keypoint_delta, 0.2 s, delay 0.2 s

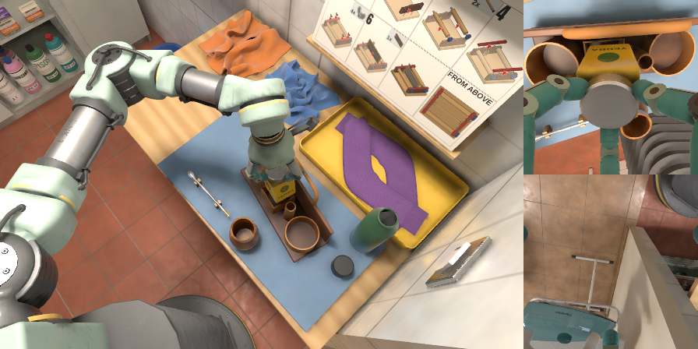R 211 608 -403, 0 100 0, -36 0 93, 142, tips 0 -82 147, 71 41 147, -71 41 147. L 31 685 310, 13 99 -4, 82 -13 -56, 41, tips 0 28 145, 26 -14 146, -23 -15 145. Base. Camera 891, 0 92 40, 100 0 0

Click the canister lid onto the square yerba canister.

R499499501500501499500501499 L499510500490502509515498492t500475488i467520481m531518481 B500500500
